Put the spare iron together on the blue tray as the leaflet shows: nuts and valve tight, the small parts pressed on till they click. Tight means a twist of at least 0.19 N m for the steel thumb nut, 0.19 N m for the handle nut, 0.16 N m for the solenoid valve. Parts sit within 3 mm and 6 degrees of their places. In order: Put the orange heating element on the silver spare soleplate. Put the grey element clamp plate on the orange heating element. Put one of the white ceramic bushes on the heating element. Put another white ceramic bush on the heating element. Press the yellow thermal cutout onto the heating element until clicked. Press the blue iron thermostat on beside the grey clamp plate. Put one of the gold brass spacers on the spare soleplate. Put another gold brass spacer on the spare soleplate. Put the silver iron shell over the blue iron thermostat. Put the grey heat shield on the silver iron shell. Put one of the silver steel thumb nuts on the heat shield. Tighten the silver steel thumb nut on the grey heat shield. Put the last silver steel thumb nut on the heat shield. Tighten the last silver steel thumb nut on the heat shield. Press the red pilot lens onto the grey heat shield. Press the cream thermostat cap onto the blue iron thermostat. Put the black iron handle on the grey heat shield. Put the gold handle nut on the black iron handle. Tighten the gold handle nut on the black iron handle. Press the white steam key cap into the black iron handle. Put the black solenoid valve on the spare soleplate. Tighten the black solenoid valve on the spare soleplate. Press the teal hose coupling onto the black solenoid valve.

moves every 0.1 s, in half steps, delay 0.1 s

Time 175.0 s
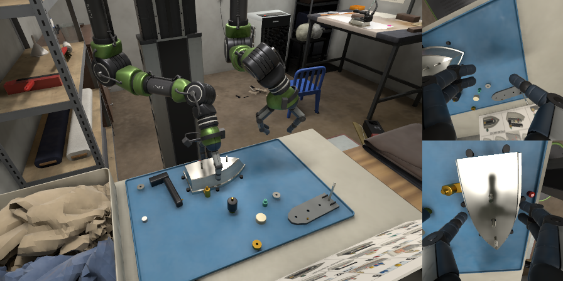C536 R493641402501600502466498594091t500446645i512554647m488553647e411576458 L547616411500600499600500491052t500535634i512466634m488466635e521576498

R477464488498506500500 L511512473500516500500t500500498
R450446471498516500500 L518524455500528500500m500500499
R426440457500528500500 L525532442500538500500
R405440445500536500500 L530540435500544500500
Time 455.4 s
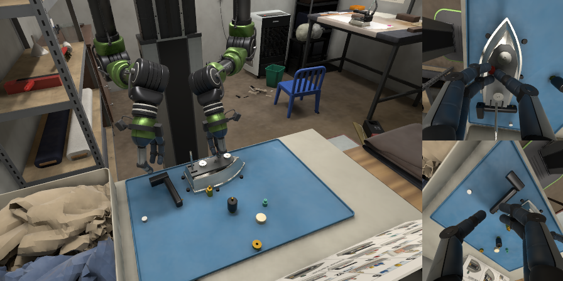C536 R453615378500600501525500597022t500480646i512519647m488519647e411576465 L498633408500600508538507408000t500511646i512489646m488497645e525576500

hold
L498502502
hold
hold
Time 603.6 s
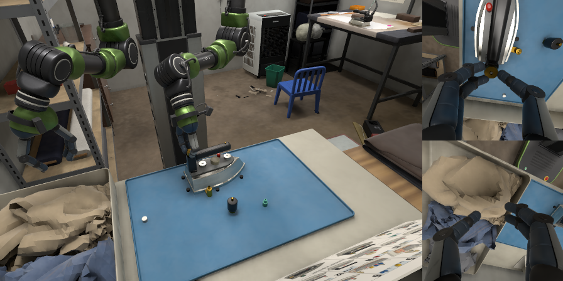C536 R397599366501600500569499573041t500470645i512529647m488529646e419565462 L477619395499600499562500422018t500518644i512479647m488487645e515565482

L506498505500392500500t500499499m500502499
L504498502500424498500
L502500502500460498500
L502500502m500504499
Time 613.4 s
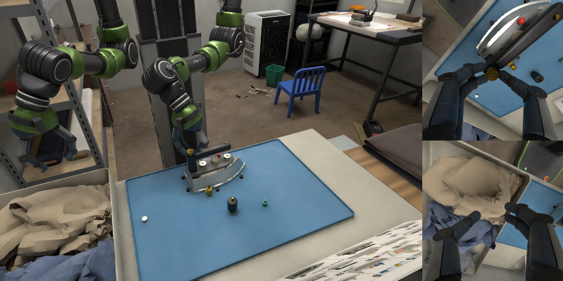C536 R398599366501600500569499573041t500470645i512529647m488529646e419565462 L478620396500600499589500454018t500519644i512481646m488486645e511563476

Lt500504502i500502500m500501500
L504500500t500499500i500504499m500502500
Lt500492497i500508497m500506498
L504500498t500487495i500510497m500509497
Lt500491497i500506498
Lt500493498m500508498
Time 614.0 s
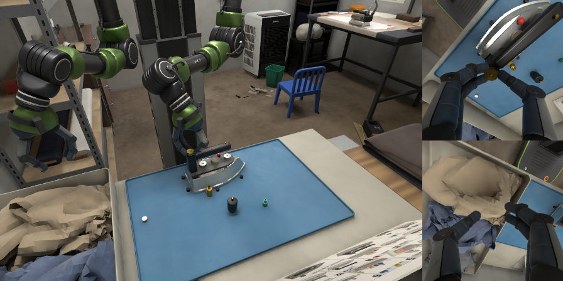C536 R398599366501600500569499573041t500470645i512529647m488529646e419565462 L479620395500600499589500454014t500516644i512485645m488485645e511563476

L502498500500500500500t500495498i500504499m500507498
Lt500496499i500503500
Lt500495499m500508498
Lt500488495i500510497m500514495
Lt500482492i500514494m500518493
Lt500482491i500514494m500519492
Lt500481491i500515494m500520492
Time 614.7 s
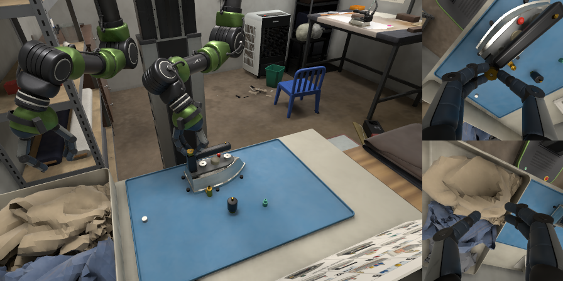C536 R398599366501600500569499573041t500470645i512529647m488529646e419565462 L479620395500600499589500454012t500515643i512486645m488486645e511563476

Li500514494
Lt500482492
hold
L502500502500502500500
L502500502500516500500
L502500502500534500500
L502500502498532500500
L502500502498520500500
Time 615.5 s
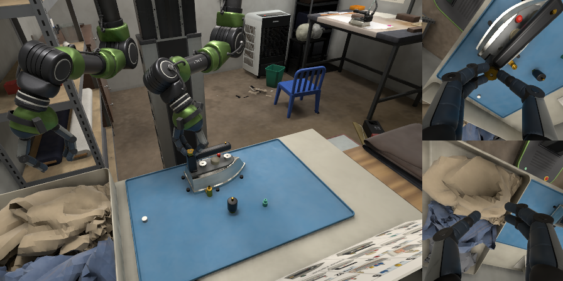C536 R397599366501600500569499573041t500470645i512529647m488529646e419565462 L478620395499600500582500442011t500515643i512486645m488487645e512564478

hold
hold
hold
L504500502500514500500
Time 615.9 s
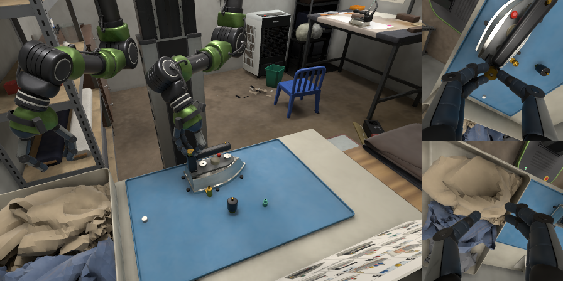C536 R398599366501600500569499573041t500470645i512529647m488529646e419565462 L478620395499600499580500440011t500515643i512486645m488487645e512564478

L504500502500524500500
L504500504500524500500
L504500504
hold
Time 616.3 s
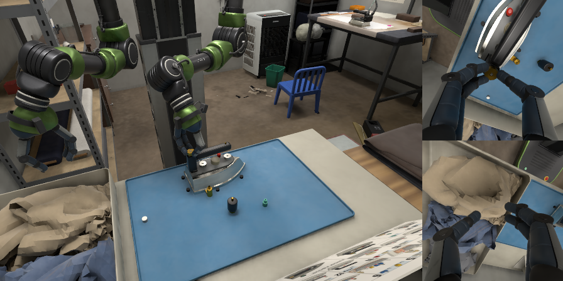C536 R397599366501600500569499573041t500470645i512529647m488529646e419565462 L478620395499600499572500431011t500515643i512486645m488488645e513564480

hold
L504500504500514500500
L502500502500526498500
L502500502500524498500
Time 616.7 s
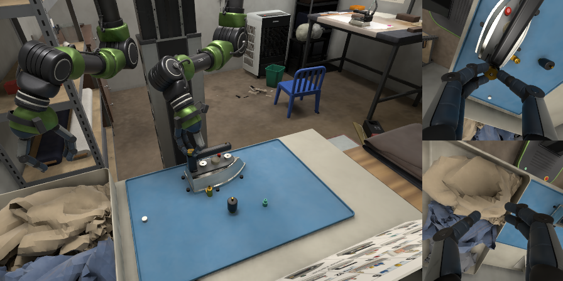C536 R397599366501600500569499573041t500470645i512529647m488529646e419565462 L478620395499600500568500427011t500515643i512485645m488488645e514564481

Li500516494m500517493
L504500504500506500500
hold
hold
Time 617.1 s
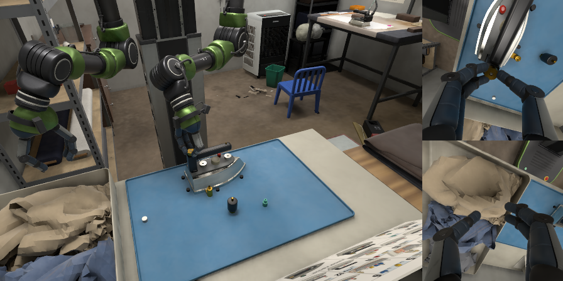C536 R397599366501600500569499573041t500470645i512529647m488529646e419565462 L478620395499600500564500423011t500515643i512485645m488488645e514564481

Rt500499500
Rt500493502i500506502m500507502
Rt500479504i500521504m500518504
Rt500465502i500531502m500534502
Rt500464499i500537498m500534500
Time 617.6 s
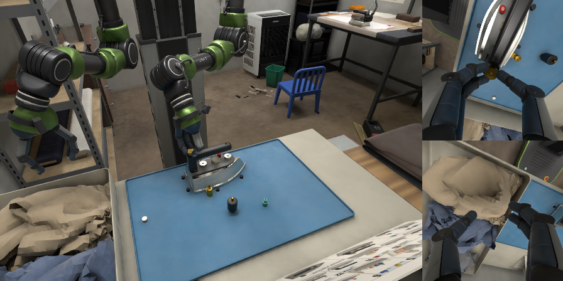C536 R397599366501600500569499573091t500444649i512553650m488552650e419565462 L478620395499600500564500423011t500515643i512485645m488488645e514564481

Rt500476497i500527496m500524497
Rt500487497m500515497
Rm500508498
Rt500497499 Lt500483493i500517493
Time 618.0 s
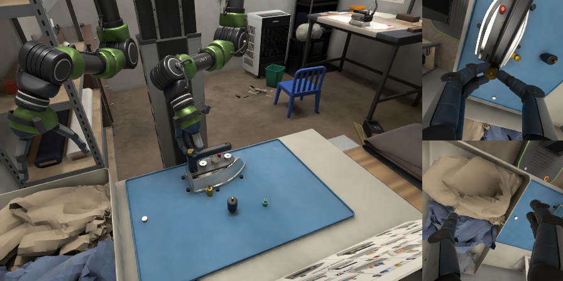C536 R397599366501600500569499573126t500426646i512573647m488572647e419565462 L478620395499600500564500423011t500515643i512485645m488488645e514564481

L502498502500500500500
hold
hold
hold
Rt500502500i500498500m500498500 Lt500485494i500515494m500514494
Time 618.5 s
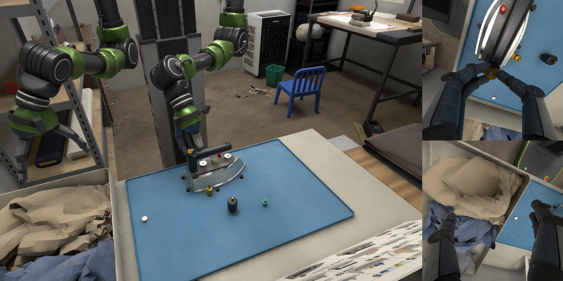C536 R398599366501600500569499573126t500426646i512573647m488573647e419565462 L478620395499600500564501423012t500515643i512485645m488488645e514564481

Rt500511500i500489500m500489500 Lt500494498i500506498m500506498
Rt500511500i500488500m500489500 Lt500501500i500499500m500499500
Rt500510499i500489499m500490499 Lt500502500i500498500m500498500
Rt500510499i500490499m500490499 Lt500503500i500498500m500497500
Rt500511500i500489500m500489500
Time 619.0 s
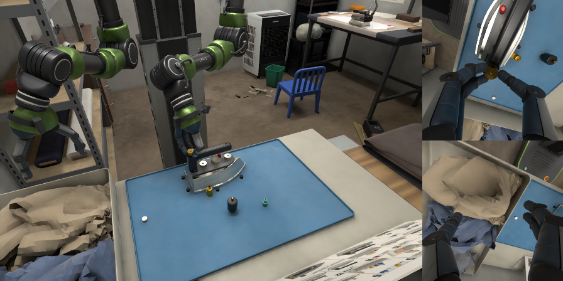C536 R398599366501600500569499573103t500439646i512558647m488559647e419565462 L478620395499600500564501423017t500518644i512482646m488486646e514564481

Rt500511500i500488500m500488500 Lt500501500
Rt500512500i500487498m500488500 Lt500499500
Rt500511497i500488494m500488496
Rt500511492i500487488m500488491
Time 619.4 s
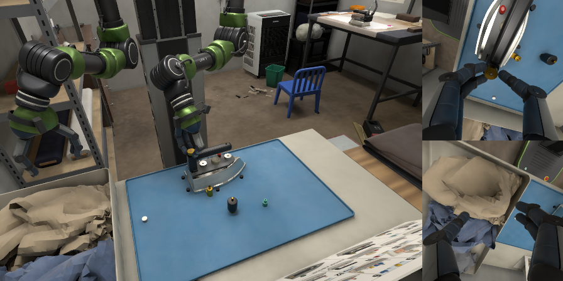C536 R398599366501600500569499573073t500453645i512543644m488545646e419565462 L478620395499600500564500423018t500518644i512482646m488484646e514564481

Rt500513485i500488486m500487485
Rt500512487i500489490m500489488
Rt500511491i500490495m500490492
Rt500511496i500490498m500490497
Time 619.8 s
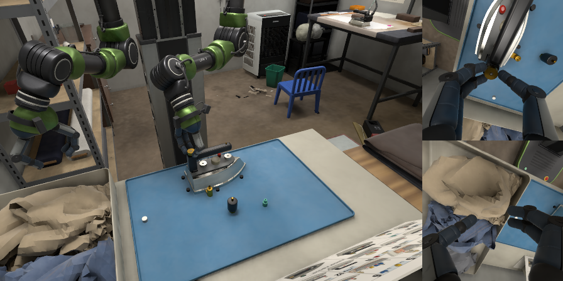C536 R398599366501600500569499573043t500469631i512528631m488529631e419565462 L478620395499600500564500423018t500518644i512482646m488484646e514564481

Rt500509499i500494500 Lm500501500
Rt500505500i500495500m500495500 Lm500501499
Rt500505500i500496500m500495500
Rt500503499i500498499m500498500
